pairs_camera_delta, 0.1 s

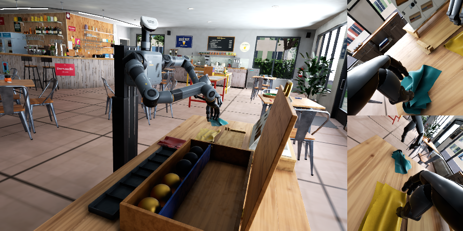R 248 19 1477, -6 97 25, 58 -18 80, 43, tips 16 17 123, 26 77 125, 6 77 125, -15 77 121. L 321 -74 1744, -6 96 26, -88 -17 44, 40, tips 16 -19 124, 26 -75 125, 6 -75 124, -15 -75 121. Base. Camera 495, 6 -96 -26

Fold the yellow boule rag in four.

R: position x=+5 y=-3 z=+18 rotation rx=+0.5 ry=-6.8 rz=-1.8 grip=+1 thumb thumb_x=+0 thumb_y=+0 thumb_z=+0 index index_x=+0 index_y=+1 index_z=+0 middle middle_x=+0 middle_y=+1 middle_z=+0 ring ring_x=+0 ring_y=+1 ring_z=+0 | L: position x=-9 y=-6 z=+32 rotation rx=+0.2 ry=-2.6 rz=-0.7 grip=-1 thumb thumb_x=+0 thumb_y=-1 thumb_z=+0 index index_x=+0 index_y=+0 index_z=+0 middle middle_x=+0 middle_y=+1 middle_z=+0 ring ring_x=+0 ring_y=+0 ring_z=+0 | base forward=+0 left=+0 turn_left=+0.0
